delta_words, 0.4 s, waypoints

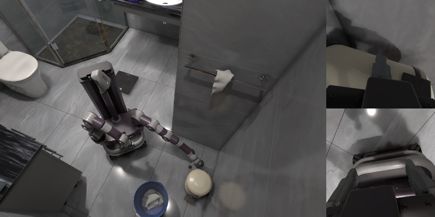R -303 1565 515, 0 100 0, -92 0 -39, 94. L 375 1784 354, 58 29 -76, 17 -96 -23, 0. Camera 1950, 0 87 50, 100 0 0

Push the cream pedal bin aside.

R right 0 tipaway 0 L left 24 up 1 near 14 cw 2
